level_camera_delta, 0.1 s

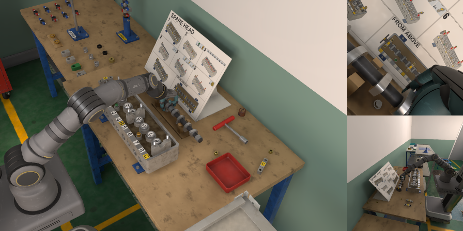R 0 1051 1078, 0 100 1, 84 0 54, 25, tips 13 14 104, 13 65 105, 5 37 62. Base. Camera 1101, 1 72 70, 100 -2 0

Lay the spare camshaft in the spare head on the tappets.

R499502501500500500492t500505500i500495500m499500500 B500500500
